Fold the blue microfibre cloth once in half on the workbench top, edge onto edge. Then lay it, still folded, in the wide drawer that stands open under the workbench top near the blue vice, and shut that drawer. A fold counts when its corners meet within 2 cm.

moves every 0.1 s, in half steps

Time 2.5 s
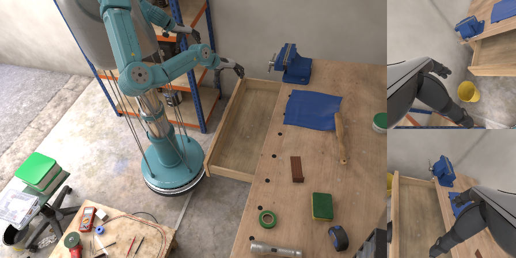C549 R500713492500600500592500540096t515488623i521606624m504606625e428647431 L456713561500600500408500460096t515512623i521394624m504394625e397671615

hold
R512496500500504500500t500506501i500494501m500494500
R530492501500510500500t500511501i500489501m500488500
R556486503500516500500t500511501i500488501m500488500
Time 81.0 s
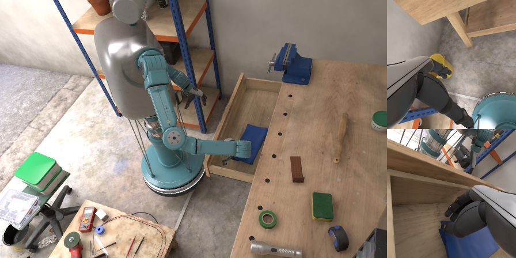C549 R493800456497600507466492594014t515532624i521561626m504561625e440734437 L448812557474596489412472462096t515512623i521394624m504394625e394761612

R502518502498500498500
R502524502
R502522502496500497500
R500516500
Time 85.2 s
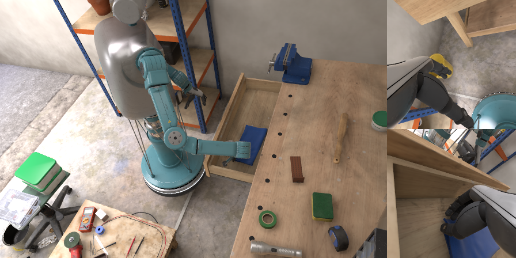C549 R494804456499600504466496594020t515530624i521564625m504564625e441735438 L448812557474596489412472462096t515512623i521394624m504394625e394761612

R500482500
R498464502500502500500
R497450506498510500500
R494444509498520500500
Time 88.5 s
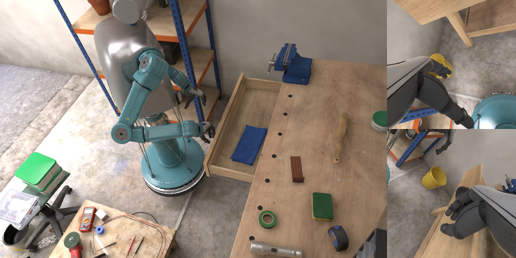C549 R469793478523597491538500593020t515530624i521564625m504564625e383734454 L448812557474596489412472462096t515512623i521394624m504394625e394761612

hold
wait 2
R515502494499500496500t500505500i500495500m500495500
R532504489497502493500
R548506481496506487500m500495500
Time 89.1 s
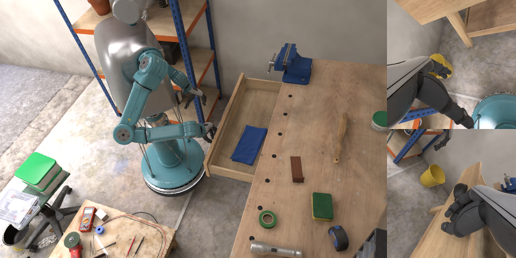C549 R473794477526596490538499592011t515534624i521560626m504559625e385735454 L448812557474596489412472462096t515512623i521394624m504394625e394761612

R556508477499510484500t501509498i500494498m500497499
R574510465497516479500t502519493i500487495m500495498
R581512464499520478500t502524490i499484494m500492497
R581510464500522476500t501515493i499490496m500494498
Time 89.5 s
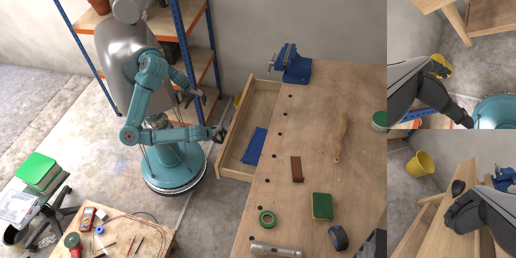C549 R487796472538591486548493588000t515546621i521553624m505554622e390741456 L448812558474596489412472462096t515512623i521394624m504394625e394761612

R579510464500522476500t502510496i499491497
R579510462499522478500t500489504i501505502m499505504e536538526
R579512462501524478500m499507504e539536524
R579512464504524476500m499508504e540522506
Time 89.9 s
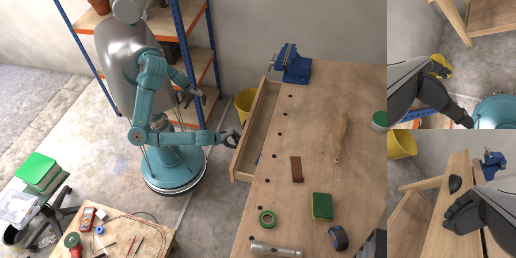C549 R503797465550585481559483579005t515537624i521557626m505555624e396748460 L448812558474596489412472462096t515512623i521394624m504394625e394761612

R576514466506524475500m499507504e540518500
R574516467508526475500m498507504e541522511
R574516467510526473500m498507504e545528521
R572516469510524473500m498507503
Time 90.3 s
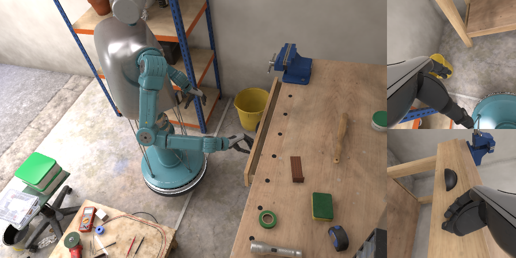C549 R518799459561576477566466567008t515535625i521558626m504557625e404752462 L448812558474596489412472462096t515512623i521394624m504394625e394761612

R570518469512526476500m499507503
R570518469512526476500m499507503
R568516468512524478500m499508503
R561512471509518483500
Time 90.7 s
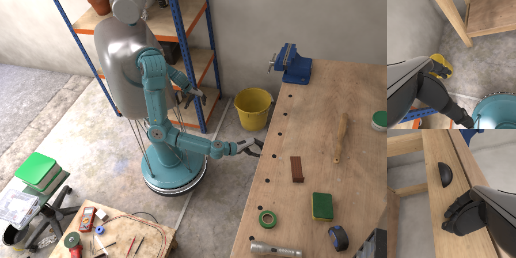C549 R531802454569567473569450552009t515535625i521558626m504558625e416759473 L448812558474596489412472462096t515512623i521394624m504394625e394761612

R554510476506512489500m500508503
R544506479503508494500
R537504482
R535502483
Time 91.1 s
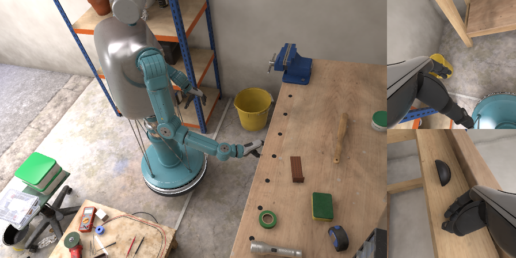C549 R539802450571564471569446548009t515535625i521558626m504559625e426761477 L448812558474596489412472462096t515512623i521394624m504394625e394761612

R533502485
R522502489m499506503
hold
hold
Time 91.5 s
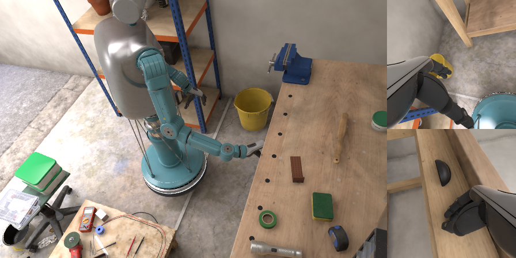C549 R541802449571564471569446548009t515535625i521558626m504558625e430761476 L448812558474596489412472462096t515512623i521394624m504394625e394761612

R490498500t500495500i500505500m499512503
R470492507t500490500i500511500m500520502
R446484522t500485500i500515500m500524500
R424480531t500484500i500516500m501513498
